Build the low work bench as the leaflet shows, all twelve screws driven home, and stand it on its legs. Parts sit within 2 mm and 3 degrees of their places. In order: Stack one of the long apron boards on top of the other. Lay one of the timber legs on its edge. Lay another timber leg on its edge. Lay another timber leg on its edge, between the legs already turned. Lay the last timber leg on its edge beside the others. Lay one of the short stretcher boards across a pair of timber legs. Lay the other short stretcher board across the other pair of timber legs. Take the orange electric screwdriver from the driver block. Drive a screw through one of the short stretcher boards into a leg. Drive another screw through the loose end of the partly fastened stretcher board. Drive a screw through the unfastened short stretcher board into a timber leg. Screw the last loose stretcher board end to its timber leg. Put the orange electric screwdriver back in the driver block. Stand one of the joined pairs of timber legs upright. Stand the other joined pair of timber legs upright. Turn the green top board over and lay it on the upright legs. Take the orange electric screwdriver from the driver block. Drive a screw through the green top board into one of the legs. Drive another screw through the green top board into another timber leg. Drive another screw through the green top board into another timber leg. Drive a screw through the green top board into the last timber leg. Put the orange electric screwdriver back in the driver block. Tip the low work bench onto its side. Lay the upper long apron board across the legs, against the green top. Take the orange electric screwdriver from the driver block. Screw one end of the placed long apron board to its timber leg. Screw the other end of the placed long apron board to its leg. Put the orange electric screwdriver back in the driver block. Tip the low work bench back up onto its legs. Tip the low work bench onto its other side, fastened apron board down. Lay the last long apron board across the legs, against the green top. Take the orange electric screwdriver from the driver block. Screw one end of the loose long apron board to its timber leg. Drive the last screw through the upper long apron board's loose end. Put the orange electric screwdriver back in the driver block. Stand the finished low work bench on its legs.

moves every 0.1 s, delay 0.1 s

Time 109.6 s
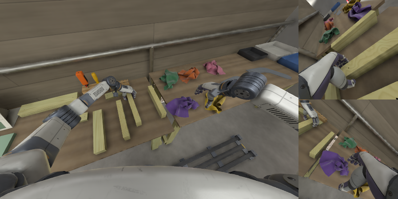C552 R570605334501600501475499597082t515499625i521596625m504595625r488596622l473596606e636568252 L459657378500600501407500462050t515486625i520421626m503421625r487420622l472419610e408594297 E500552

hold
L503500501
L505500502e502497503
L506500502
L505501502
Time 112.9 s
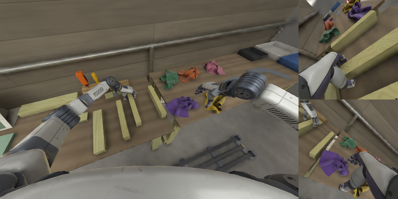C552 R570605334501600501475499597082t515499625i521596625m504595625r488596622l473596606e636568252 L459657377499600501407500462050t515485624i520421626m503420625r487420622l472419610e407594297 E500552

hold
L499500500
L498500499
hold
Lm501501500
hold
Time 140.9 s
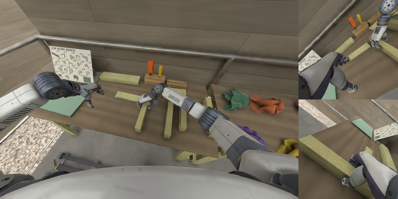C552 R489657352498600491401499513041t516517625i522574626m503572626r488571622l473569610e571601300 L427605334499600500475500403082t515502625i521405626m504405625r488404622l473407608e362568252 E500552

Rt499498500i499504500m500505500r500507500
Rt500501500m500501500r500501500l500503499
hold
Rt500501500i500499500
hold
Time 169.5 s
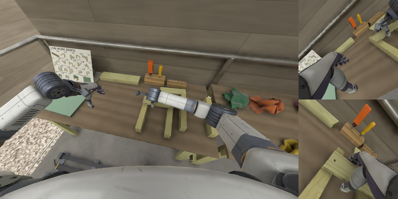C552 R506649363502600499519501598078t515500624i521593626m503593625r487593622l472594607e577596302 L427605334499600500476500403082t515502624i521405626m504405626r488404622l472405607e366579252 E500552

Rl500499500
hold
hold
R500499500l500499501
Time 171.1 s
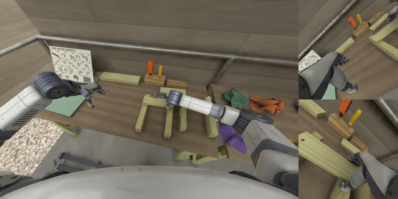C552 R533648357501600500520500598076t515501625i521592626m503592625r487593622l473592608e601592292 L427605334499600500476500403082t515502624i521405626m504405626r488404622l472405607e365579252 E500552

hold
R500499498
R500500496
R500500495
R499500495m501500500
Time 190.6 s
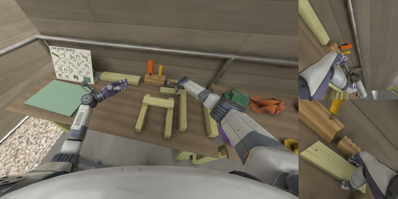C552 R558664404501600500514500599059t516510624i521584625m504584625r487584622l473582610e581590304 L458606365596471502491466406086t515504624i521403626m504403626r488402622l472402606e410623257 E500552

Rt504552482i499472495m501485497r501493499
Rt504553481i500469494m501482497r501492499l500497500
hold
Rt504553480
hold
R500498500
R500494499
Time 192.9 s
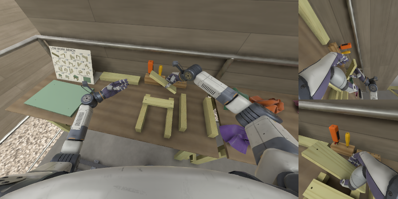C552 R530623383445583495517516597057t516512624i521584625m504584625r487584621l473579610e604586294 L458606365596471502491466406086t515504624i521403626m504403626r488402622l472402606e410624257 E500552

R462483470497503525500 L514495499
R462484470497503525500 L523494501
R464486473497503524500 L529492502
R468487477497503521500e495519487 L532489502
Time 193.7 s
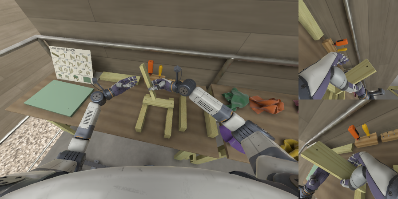C552 R501608362406534497509533594057t514512624i521584625m504584625r487584621l473580609e602601282 L474601365596471502491466406086t515504624i521403626m504403626r488402622l472402606e414624260 E500552

R499500499500500501500 L501500500
R500500500
hold
B499499499
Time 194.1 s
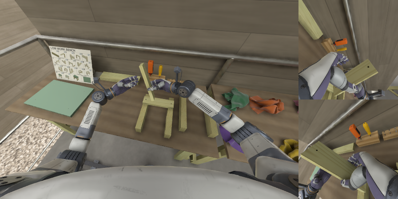C552 R500607361405531498508533594057t514512624i521584625m504584625r487584621l473580609e602602281 L475600365596471502491466406086t515504624i521403626m504403626r488402622l472402606e415625260 E500552

Rt504553480r501492500l499499500 B498493492
B497482479
B494469464
B491456451
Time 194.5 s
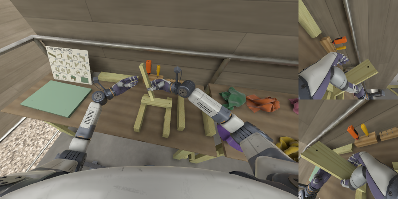C552 R500607361405531498509533594057t514512624i521584625m504584625r488585622l473579609e606602280 L476601365595470502491466406086t515504624i521403626m504403626r488402622l472402606e418625261 E500552

B491446441
B493440435
B496437431
B500439432
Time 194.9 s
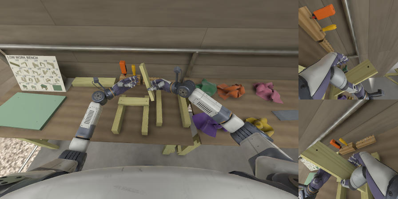C552 R500607362405531498509533594057t514512624i521584625m504584625r488585622l472579609e602602282 L475600365596470502491466406086t515504624i521403626m504403626r488402622l472402606e415625260 E500552

B502443436
B504450445
Rt505553480 B505461456
B505473469
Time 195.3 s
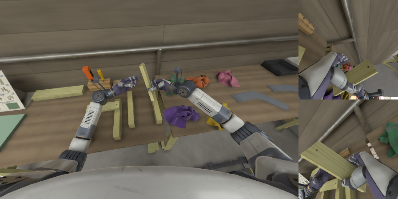C552 R500607361405531498508533594057t514512624i521584625m504584625r488585622l472579609e601602281 L475600365596471502491466406086t515504624i521403626m504403626r488402622l472402606e414625260 E500552

B503486483
hold
hold
hold
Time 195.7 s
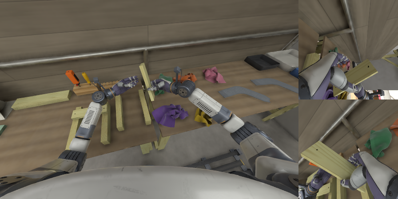C552 R500607361405531497508533594057t515512624i521584625m504584625r488584622l472579609e601602281 L475600365596471502491466406086t515504624i521403626m504403626r488402622l472402606e414625260 E500552

hold
hold
L505498502 B500500500
L508495502
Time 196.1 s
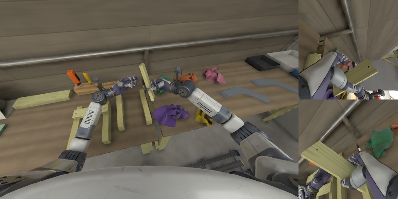C552 R500607361405531498508533594057t515512624i521584625m504584625r488584622l472579609e602602282 L475600365596471502491466406086t515504624i521403626m504403626r488402622l472402606e415625260 E500552

L514494503
L520493503
L524493502
L524493501
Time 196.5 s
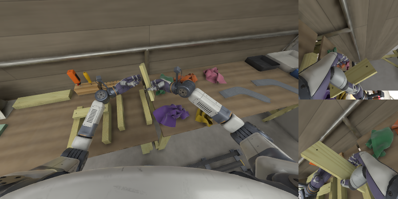C552 R500607362405531498508533594057t515512624i521584625m504584625r488584622l472579609e602602282 L480599366596470502491466406086t515504624i521403626m504403626r488402622l472402606e417624263 E500552

L522492501
L519493501
L514495500
L509497500
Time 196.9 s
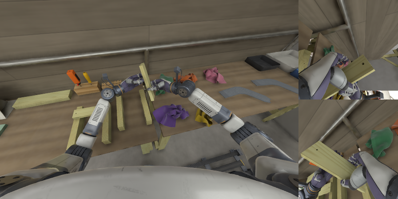C552 R500607361405531498508533594057t515512624i521584625m504584625r488584622l472579609e602602282 L489595367596470502491466406086t515504624i521403626m504403626r488402622l472402606e420624265 E500552

L505498501
Rt506553480r500492499
L500500500
hold
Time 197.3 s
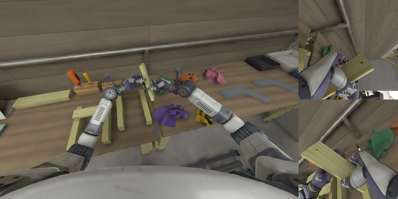C552 R500607361405531498508533594057t515512624i521584625m504584625r488584622l472579609e602602282 L492595367596471502491466406086t515504624i521403626m504403626r488402622l472402606e421624266 E500552

hold
Lt500488500i500511500m500511500r500512500l500508503
hold
Lt500489500i500510500m500511500r500511500l500507503
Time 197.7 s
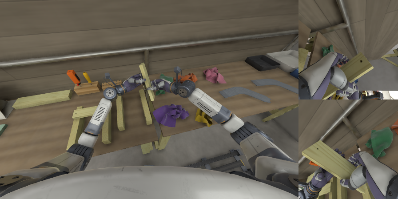C552 R500607361405531498508533594057t517512625i521584625m504584625r487584621l472579609e602602282 L492594367596471502491466406080t515501625i521406626m504406626r488405622l472404606e421624266 E500552

Lt500490500i500510500m500512500r500512500l500514501
Rt503553480 Lt500490500i500499500m500501500r500511500
Lt501492500i500502500m500501499r500501500l500503499
Lt502471495i500513499m500506498r500503499
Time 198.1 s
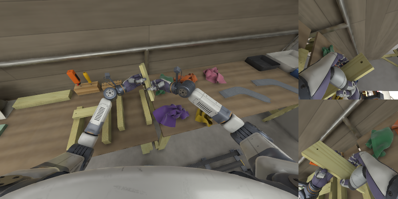C552 R500607361405531497508533594057t517512625i521584625m504584625r487584621l472579609e602602282 L492595367596471502491466406061t515491625i521415626m504416626r487417622l472421610e421624266 E500552

Lt504453486i499525496m500514497r500506499
Lt504449483i499528495m500516497r501508499
Lt505449481i499531494m500520496l500502500
Li500532494l500503500
Rt502553480
Lt504449481
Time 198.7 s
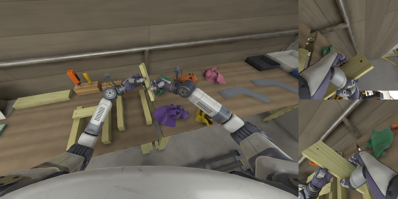C552 R500607361405531497508533594057t517512625i521584625m503584625r487584621l472579609e602602282 L492595367596471502491466406057t516487625i521415626m504415625r488416622l472419609e421624266 E500552

Rt500542488i500476496m501487497r500494500
Rt500515499i500492500m500495500r500498500
Rt500499500i500501500m500501500r500501500l500501500
Rt500497500i500503500m500503500r500503500l500504500
Rt500496499i500505500m500505500r500505500
Rt499483499i500517500m500516500r500515500l500515497
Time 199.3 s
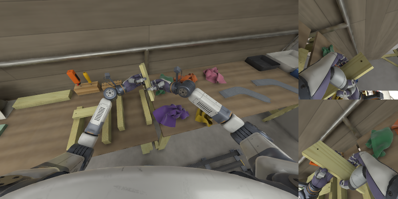C552 R500607361405531498508533594063t517508625i521587625m503586625r487586622l472582610e602602282 L492595367596471502491466406057t516487625i521415626m504415625r488416622l472420609e421624266 E500552

Rt499486499i500513500m500512500r500511500l500514497
Rt499493499i500503499m501504499r501505500
Rt499502500i500495499
Ri500496500m500497500
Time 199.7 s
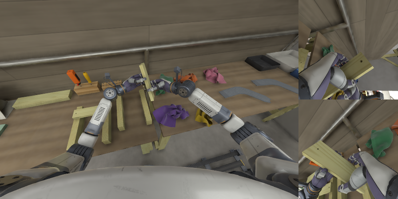C552 R500607361405531498508533594087t516496624i521597625m504597625r487597622l472596606e602602282 L492595367596471502491466406057t516487625i521415626m504415625r488416622l472420609e421624266 E500552

Rr500499500
R503499500
R508497500
R516494499t500501500
R525492499
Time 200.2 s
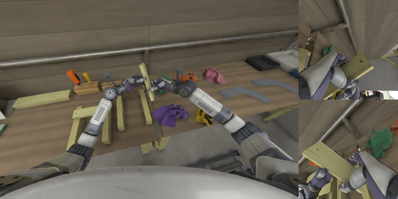C552 R501607361405531498508533594082t515498624i521595626m504595625r488596622l472596606e603601281 L492595367596471502491466406057t516487625i521415626m504415625r488416622l472420609e421624266 E500552

R535490499
R542488500
R546487500500499499500 L499501500500500502500
R546487500501498497500 L497504501500501506500
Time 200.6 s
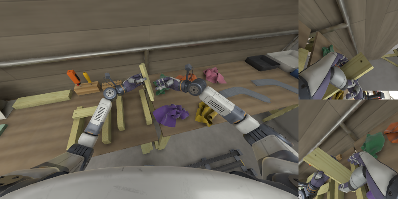C552 R514603361405531498509533594081t515499624i521595626m504595625r488596622l472596606e612596277 L492595367596471502491466406057t516487625i521415626m504415625r488416622l472420609e421624266 E500552

R544489498503497493500 L494506502500501511500t503449480m501519496
R539492494504495489500 L493509503501501516500
R533496489505493484500 L492511505501501521500
R528498486506492480500 L493513506501501525500
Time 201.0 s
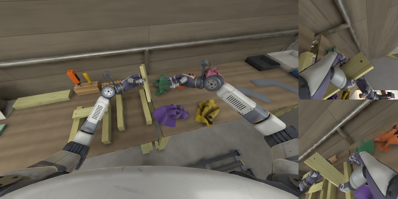C552 R530599361407537496508530595081t515499624i521595626m504595625r488596622l472596606e622587271 L490597368598481501494465406057t515487625i521415626m504415625r488416622l472420609e415621268 E500552

R525500485507491478500 L491513506501501526500
R524501485507490478500 L491513505501502526500
R523502483507490478500 L491513505501502526500
R523503482507490477500 L492514505502501526500
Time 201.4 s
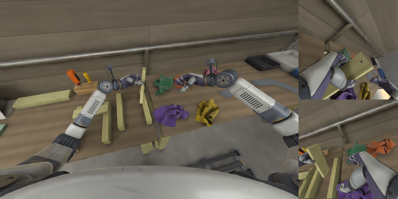C552 R542599355422562491504520598081t515499624i521595626m504595625r488596622l472596606e628579268 L487604370599515499504466406057t515488624i521415626m504415625r488416622l472420609e407614275 E500552

R523503483507490478500 L493514505502501526500
R522502484507490478500 L493515504501502526500
R523501483508490478500 L493515505501502526500
R523502482508491478500 L494515505501501526500
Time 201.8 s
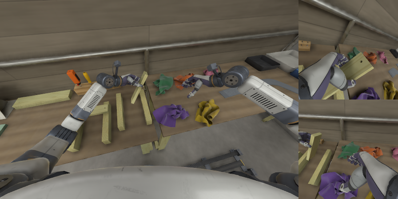C552 R553602347450586489493509599081t515499624i521595626m504595625r488596622l472596606e632572264 L483611372585553498515472405057t515488624i521415626m504415625r488416622l472420609e404607282 E500552

R524503481507491477500 L494513505501501526500
R523504480507491478500 L494513504501501526500
R521504483506491480500 L494514504502502526500
R518504487505492483500 L495515504502502526500
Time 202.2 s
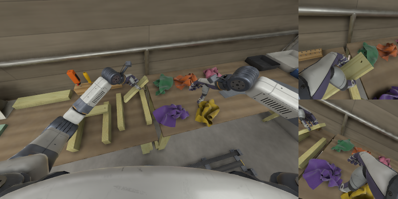C552 R564604340480598495482502598081t515499624i521595626m504595625r488596622l472596606e635566258 L479618374560580497522480404057t515488624i521415626m504415625r488416622l472420609e405602289 E500552

R514503491504494487500 L495516504501502527500
R509502494503497492500 L495517504501501526500
R504501496501498496500 L496517504501501524500
L496519503501501523500e514492513
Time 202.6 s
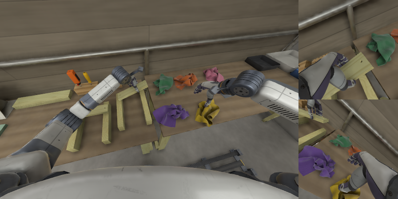C552 R570605336499600500474500597081t515499624i521595626m504595625r488596622l472596606e637562254 L476626376528596498525491404057t515488624i521415626m504415625r488416622l472420609e409598295 E500552

R500500500500500500500 L497522502501501518500e512495509
L497526502501501513500
L498527501500501508500
L499524500
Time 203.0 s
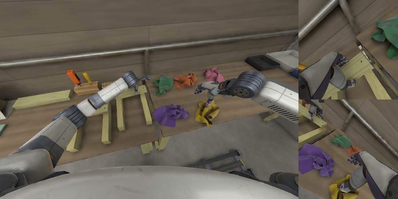C552 R571605335500600500474500597081t515499624i521595626m504595625r488596622l472596606e637562253 L474635377502600499525499403057t515488624i521415626m504415625r488416622l472420609e414596299 E500552

L500518500500500501500
L500513500
L500506500
hold
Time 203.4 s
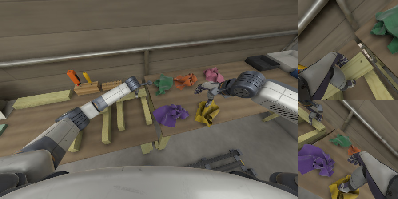C552 R571605335500600500474500597081t515499624i521595626m504595625r488596622l472596606e637562253 L473643377499600499524499403057t515488624i521415626m504415625r488416622l472420609e416599298 E500552

hold
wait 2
L498503499500501500500
L497508498499503500500
L496511497499504501500
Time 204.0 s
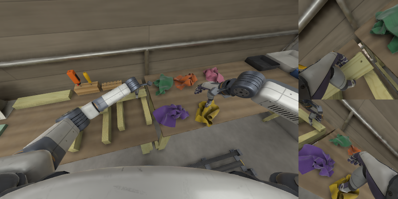C552 R571605335500600500474500597081t515499624i521595626m504595625r488596622l472596606e637562253 L473644377499600499524499403057t515488624i521415626m504415625r488416622l472420609e416599297 E500552

L497511497499503501500
L499508498
L500505499
hold
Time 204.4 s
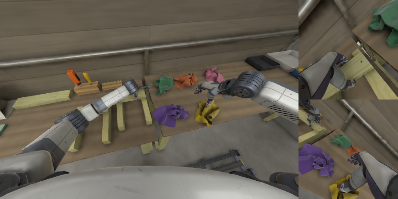C552 R571605335500600500474500597081t515499624i521595626m504595625r488596622l472596606e637562253 L472648376498600498520498402057t515488624i521415626m504415625r488416622l472420609e415600296 E500552

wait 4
Lt501472495i499516499m500510499r500504500
Lt500501500i500501500m500501500r500501500
Lt500502500i500498500m500498500r500498500l500498500
Lt500503499i500496500m500496500r500496500l500495500
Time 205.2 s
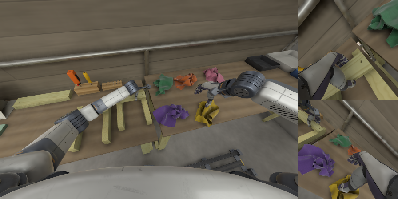C552 R571605335500600500474500597081t515499624i521595626m504595625r488596622l472596606e637562253 L472648376498600498520499402059t515489625i521415626m504415625r488415622l472420609e415600296 E500552

Lt500512499i500489500m500489500r500489500l500489500
Lt500514499i500487500m500488500r500490500l501490499
Lt500508500i500494500m500495500r500496500l501495499
Lt500500501i500504500m500503500r500502500l500497499
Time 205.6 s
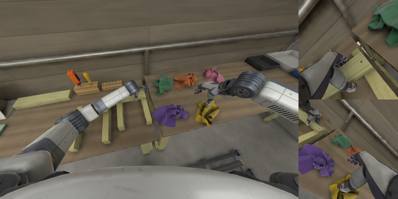C552 R571605335500600500474500597081t515499624i521595626m504595625r488596622l472596606e637562253 L472649376498600498520498402081t515500624i521403626m504405626r488406622l472409608e415600296 E500552

Lt500496501i500507500
hold
hold
hold
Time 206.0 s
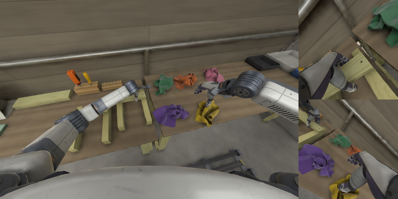C552 R571605335500600500474500597081t515499624i521595626m504595625r488596622l472596606e637562253 L472649376498600498520498402077t515500625i521408626m504407626r488407622l472406607e415600296 E500552

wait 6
L503500500501499500500
L508500501501498500500
L519500502501498500500
R500500500 L527500504500498500500
L528500505e524498510
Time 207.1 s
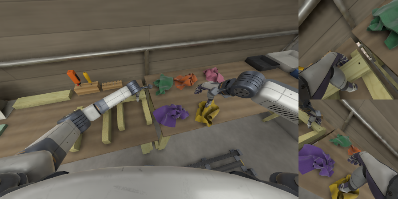C552 R571605335500600500474500597081t515499624i521595626m504595625r488596622l472596606e637562253 L476649376498600499522499403076t515499625i521408626m504407626r488407622l472406607e418601297 E500552

L523499505500499500500e519497509
L513500503
hold
L500500500
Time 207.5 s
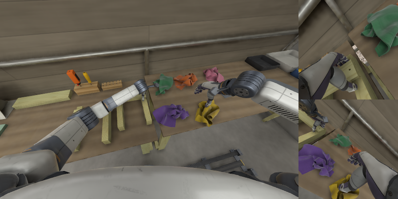C552 R570605335500600500474500597081t515499624i521595626m504595625r488596622l472596606e637562253 L485648378499600499524499403076t515499625i521408626m504408626r488407622l472406607e426600300 E500552

hold
hold
L499500503
L498500505
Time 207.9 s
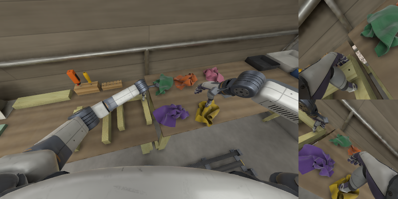C552 R570605335500600500474500597081t515499624i521595626m504595625r488596622l472596606e637562253 L485648378499600499524499403076t515499625i521408626m504408626r488407622l472406607e426600300 E500552

L497500506
L498499505
L498499504
hold
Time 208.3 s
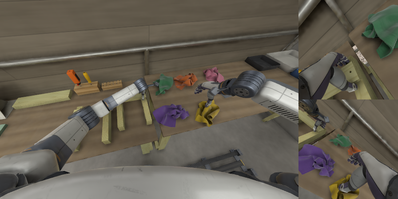C552 R571605335500600500474500597081t515499624i521595626m504595625r488596622l472596606e637562253 L484648380499600499524499403076t515499625i521408626m504408626r488407622l472406607e427600301 E500552

hold
Lt500499500
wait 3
L500501502
L499501503
L499500503
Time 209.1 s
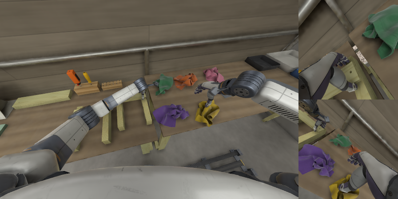C552 R571605335500600500474500597081t515499624i521595626m504595625r488596622l472596606e637562253 L484648381499600499524499403076t515499625i521408626m504408626r488407622l472406607e427599301 E500552

hold
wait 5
L502500499
L502501497500499500500
L498501494500498500500
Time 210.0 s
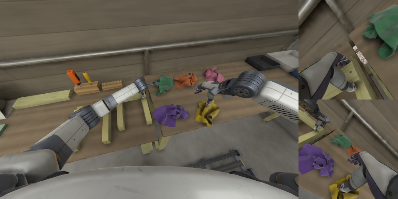C552 R571605335500600500474500597081t515499624i521595626m504595625r488596622l472596606e637562253 L484648381499600499524499403076t515499625i521408626m504408626r488407622l472406607e427599301 E500552

L490501492
L477500491500499500500
L466500491
L459498490e463499486
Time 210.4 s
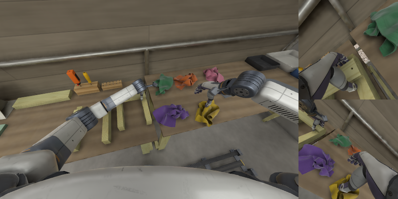C552 R570605335500600500474500597081t515499624i521595626m504595625r488596622l472596606e637562253 L480648379499600499526499403076t515499625i521408626m504408626r488407622l472406607e423600299 E500552

L458497489e462496485
L459497489e463495484
L459500489e465496482
L460503489e467496481
